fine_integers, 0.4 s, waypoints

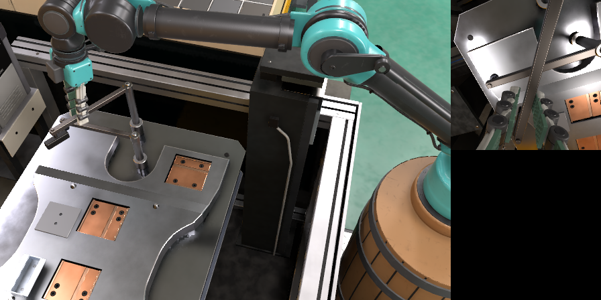R 1088 78 175, 9 14 -99, -85 53 0, 19. Camera 582 677 990, 16 -58 -80, -96 -26 0
108801,7797,17520,-14482,26241,1151,1854

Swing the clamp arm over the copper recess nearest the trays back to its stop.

109700,7209,17475,-13668,26578,1192,1837
